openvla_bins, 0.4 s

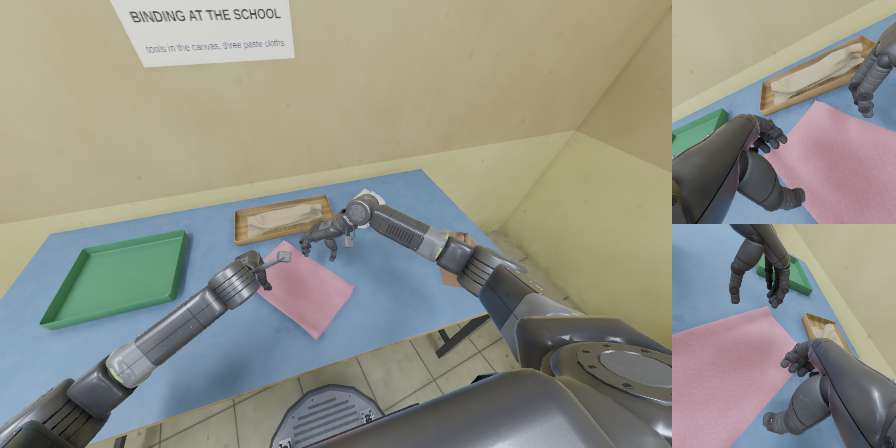R -52 96 711, -8 75 66, -97 -21 11, 65, tips 15 6 125, 21 86 125, 4 87 125, -12 88 121, -27 88 110. L -205 145 651, 12 57 81, 48 68 -55, 65, tips 15 -7 125, 21 -87 126, 4 -87 125, -13 -87 121, -28 -89 109. Base. Camera 664, 0 -69 -73

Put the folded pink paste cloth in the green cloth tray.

105 140 144 112 154 160 172 128 128 128 128 128 128 128 128 128 128 128 128 128 128 128 148 159 133 129 101 90 173 128 128 128 128 128 128 128 128 128 128 128 128 128 128 128 128 128 128
